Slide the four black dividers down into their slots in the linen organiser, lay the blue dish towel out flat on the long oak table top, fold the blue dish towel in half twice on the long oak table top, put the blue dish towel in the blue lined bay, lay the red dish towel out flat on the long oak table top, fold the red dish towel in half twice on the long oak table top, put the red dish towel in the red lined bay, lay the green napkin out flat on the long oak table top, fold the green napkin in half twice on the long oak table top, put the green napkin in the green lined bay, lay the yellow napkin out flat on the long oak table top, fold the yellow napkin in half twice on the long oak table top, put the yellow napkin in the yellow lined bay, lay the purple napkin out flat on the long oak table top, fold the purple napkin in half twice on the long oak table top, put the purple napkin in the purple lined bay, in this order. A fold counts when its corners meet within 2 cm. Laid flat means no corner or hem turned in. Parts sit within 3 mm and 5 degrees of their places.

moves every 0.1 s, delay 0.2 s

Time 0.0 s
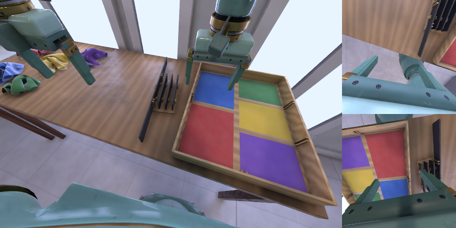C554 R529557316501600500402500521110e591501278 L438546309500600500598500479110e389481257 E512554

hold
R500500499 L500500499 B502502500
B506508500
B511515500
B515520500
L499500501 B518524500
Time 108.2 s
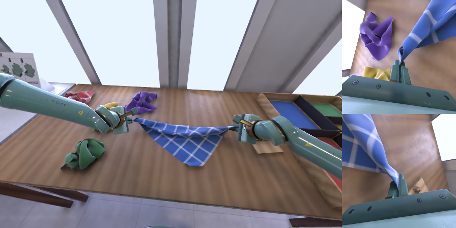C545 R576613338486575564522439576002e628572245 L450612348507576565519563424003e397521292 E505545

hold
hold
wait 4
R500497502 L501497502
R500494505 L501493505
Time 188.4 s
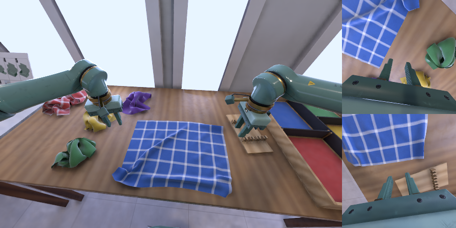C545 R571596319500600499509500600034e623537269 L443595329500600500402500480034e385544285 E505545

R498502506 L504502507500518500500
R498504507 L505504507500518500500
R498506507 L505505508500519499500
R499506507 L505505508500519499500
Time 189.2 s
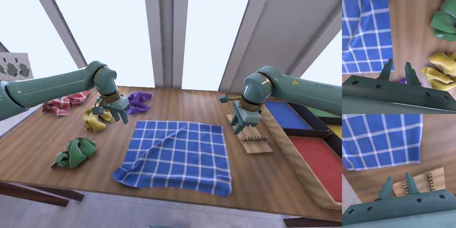C545 R569599325500600499509501600034e620539273 L447599336500600500407500536034e391543290 E505545

R499507507 L504506507500518500500
R500506507 L504506507500518500500
R499506508 L505506507501518500500
R499506508 L506507507501518500500
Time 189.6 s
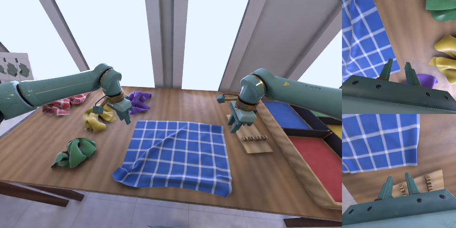C545 R569602328500600499509501600034e617540275 L449602339500600499420500560034e394543293 E505545

R499506508 L505507507500518500500
R499507508 L505507506500519500500
R499507508 L506506507500519500500
R499506507 L506506507500518500500
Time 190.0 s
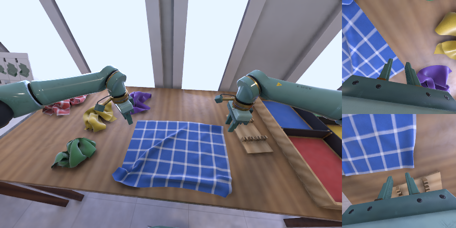C545 R568605332500600499509501600034e615542278 L451605342500600500440500580034e397543295 E505545

R499506507 L506506507500518499500
R499507507 L505506506501518499500
R499507507 L505506506501518500500
R499506507 L505506506500518500500
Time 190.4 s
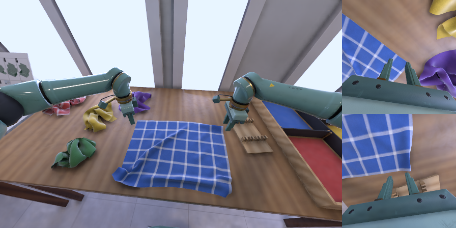C545 R568608336500600499509501600034e613543280 L454608345500600499465501594034e401544297 E505545

R498506507 L505506506500518500500
R498507506 L505507505500518500500
R499508506 L504509505500517500500
R499512504 L503513503501511500500
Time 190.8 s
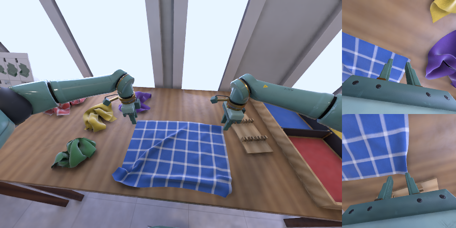C545 R567612339500600499509501600034e610545282 L456611348500600499492501600034e404544299 E505545

R500517501 L501516501
R500518500 L500517500
R500516500 L500516500
R500511500 L500512500
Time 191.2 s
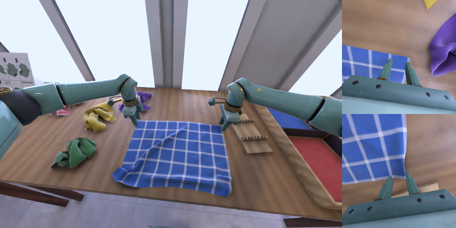C545 R567617341500600499509501600034e608548283 L457617350500600500509500600034e407546300 E505545

R500507500 L500507500
R500503500 L500503500
L500502500
hold
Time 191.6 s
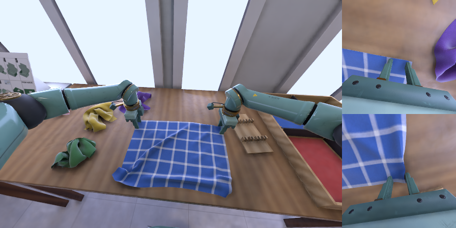C545 R567623341500600499509501600034e607551283 L457622350500600500509500600034e408549300 E505545

R500501500
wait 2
R500501501 L500501501
R501500503 L500501502
R501500507 L500501505
R501501510 L501501507
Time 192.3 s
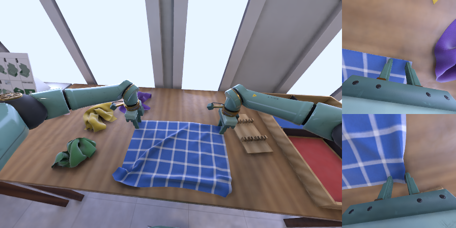C545 R567623342500600499509501600034e607551283 L457623350500600500509500600034e408550301 E505545

R501500511 L501501507
R501500511 L501501507
R501500511 L501501508
R501500512 L500501509
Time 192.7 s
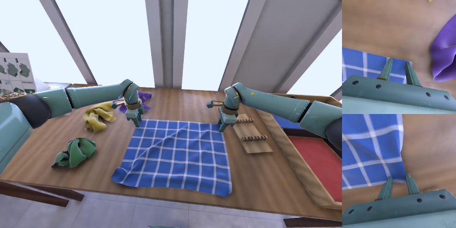C545 R567623345500600499509501600034e604551285 L458623353500600500508500600034e410550302 E505545

R501500511 L500501509
R500500510 L500501508500500500500
R500500511 L500501508
R501500511 L500501508
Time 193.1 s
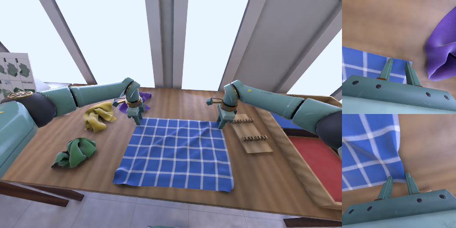C545 R568623350500600499509501600034e600551287 L458623356500600500509500600034e413550303 E505545

R501500511 L500501508
R501500510 L500501508
R501500507 L500501506
R500501505 L500501503
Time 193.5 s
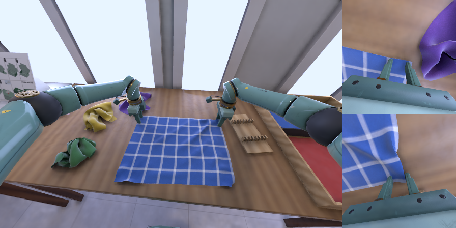C545 R568623355500600499509501600034e596551290 L458623360500600500508500600034e416550304 E505545

hold
L500501501
hold
hold
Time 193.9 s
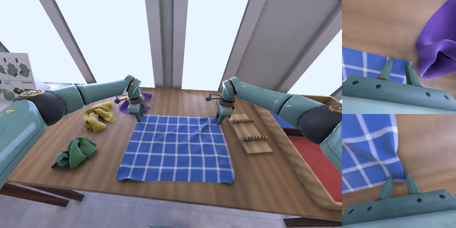C545 R568623357500600499509501600034e593552291 L458623362500600500508500600034e418550304 E505545

R501498500 L500498500
R501495500 L500495500
R500490499 L500490499
R499486497500499500500 L499485499
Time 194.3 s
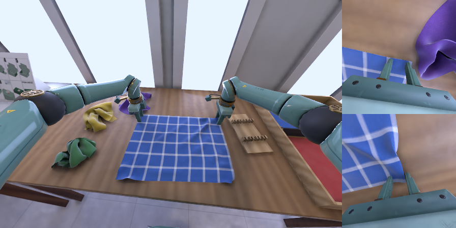C545 R568623357500600499509501600034e593551291 L458622362500600500508500600034e418550304 E505545

R498484487500495500500 L498483499
R496483477500491500500 L498484499
R495484467500487500500 L497483499
R493484460500484500500 L496484499
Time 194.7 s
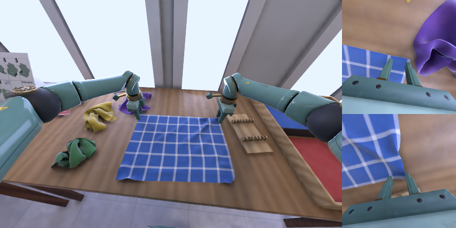C545 R568617355501600500505500600034e597548290 L458617362500600500508500600034e416547304 E505545

R493485456499483500500 L495484499
R493485455499483500500 L495485499
R492487455499483501500 L496486500
R492491455499484501500 L498488500
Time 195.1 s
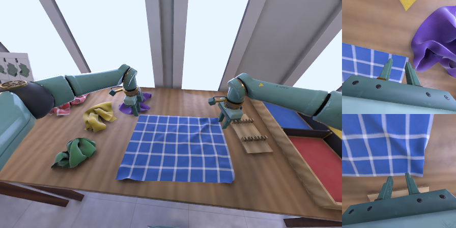C545 R565611339501600501483499599034e609543282 L456610362500600500508500600034e414543304 E505545

R492500454499485500500 L499493499
R492507452499487500500
R490510452499487500500
R489510453499487500500
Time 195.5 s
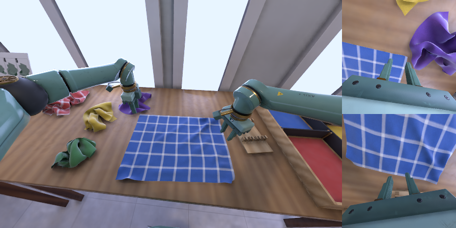C545 R562608320500600501460499592034e618540275 L455605362500600500508500600034e413540304 E505545

R488511454499487500500
R489513456499488500500
R492514468499491500500
R495516481499494500500
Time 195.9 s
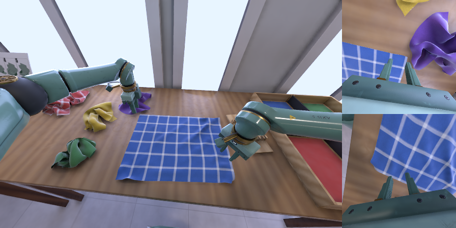C545 R557612299501600501443500582034e622542270 L455605362500600500508500600034e413540304 E505545

R498517491
R500516497
R501511500
R500507500
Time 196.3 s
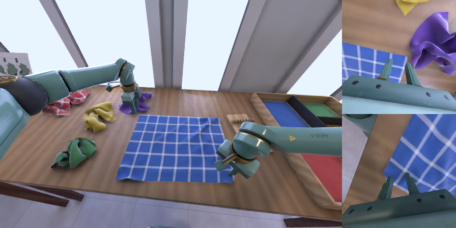C545 R555619290501600500435500576034e622546269 L455605362500600500508500600034e413540303 E505545

R500504500
hold
hold
hold
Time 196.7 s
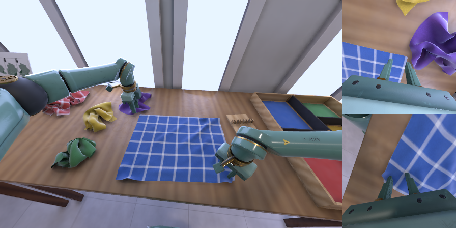C545 R555623290501600500435501576034e622548270 L455605362500600500508500600034e413540304 E505545

hold
R500500500500500500497
R500500500500500500496
R500500500500500500497
hold
R500500500501500500497
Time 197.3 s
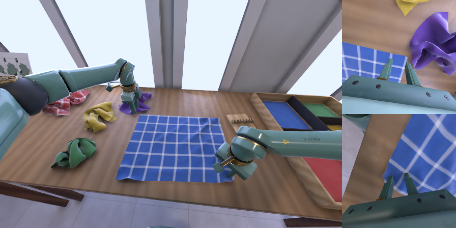C545 R555623290501600500435501576030e622548270 L455605362500600500508500600034e413540304 E505545

hold
R500500499500500500497
hold
R500500499500500500497
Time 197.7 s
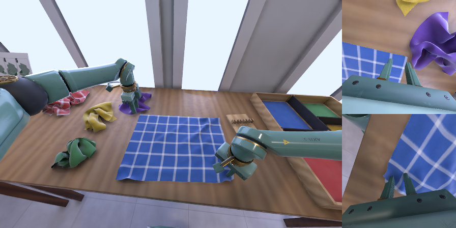C545 R555623290501600500435500576025e622548270 L455605362500600500508500600034e413540304 E505545

hold
R500500500500500500497
hold
R500500500500500500497
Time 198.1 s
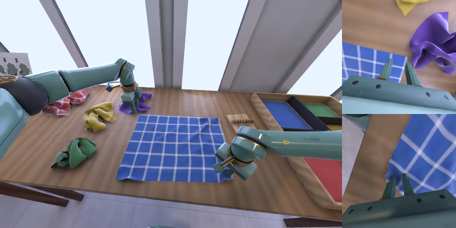C545 R555623290501600500435501576019e622548270 L455605362500600500508500600034e413540304 E505545

hold
R500500499500500500497
hold
R500500500500500500497
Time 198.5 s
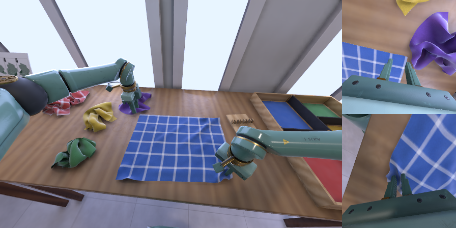C545 R555623290501600500435501576013e622548270 L455605362500600500508500600034e413540304 E505545

hold
R500500500501500500497
hold
hold
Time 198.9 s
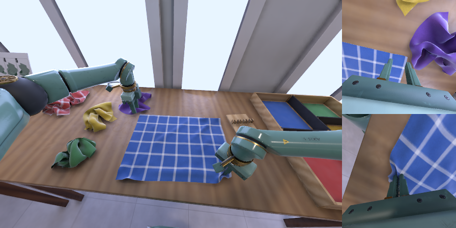C545 R555623290501600500435501576004e622548270 L455605362500600500508500600034e413540304 E505545

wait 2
R499498500500500500508
R499495500
R499489501
R498484501
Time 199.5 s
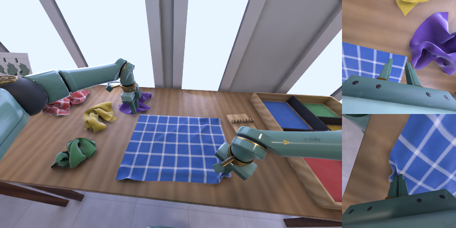C545 R555623290501600500435500576002e622548270 L455605362500600500508500600034e413540304 E505545

R498482501
R498483501
R499488501
R499493501
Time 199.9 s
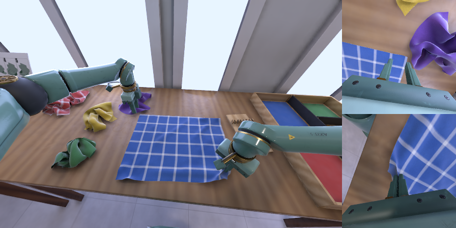C545 R555617291501600501435500576002e622545270 L455605362500600500508500600034e413540304 E505545

R499496500
hold
hold
hold
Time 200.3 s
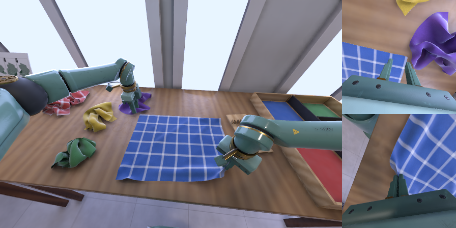C545 R554613291501600500435500576002e622543270 L455605362500600500508500600034e413540304 E505545

hold
hold
R501500500
hold
R500500500
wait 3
R500499499498500499500
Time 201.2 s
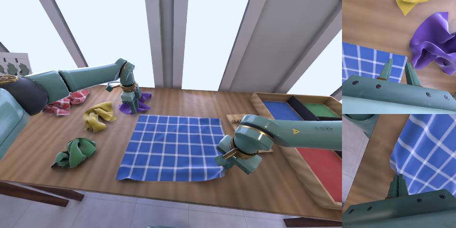C545 R554613291501600500435500576002e622543270 L455605362500600500508500600034e413540303 E505545

R500500499495500497500
R501500500492500493500
R501499499489500490500
R500499499487500489500
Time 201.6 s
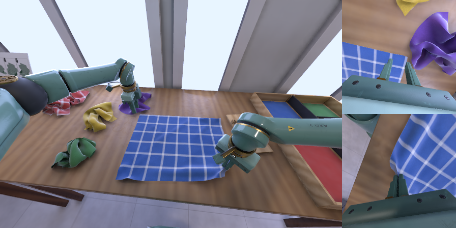C545 R554613291504600495436506576002e620543272 L455605362500600500508500600034e413540304 E505545

R500499499487500489500
R501498499487500488500
R501498499487500488500
R500498499487500489500
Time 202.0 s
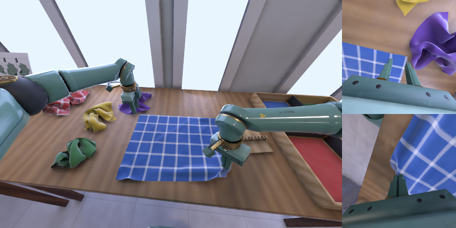C545 R555613291520595476439531573002e611540281 L455605362500600500508500600034e413540303 E505545

R500498499488500490500
R500498500491500492500
R499498500494500495500
hold
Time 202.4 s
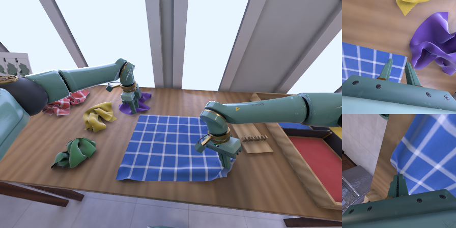C545 R555612291535584459446554565002e600539289 L455605362500600500508500600034e413540303 E505545

R500500499
hold
hold
R500500500
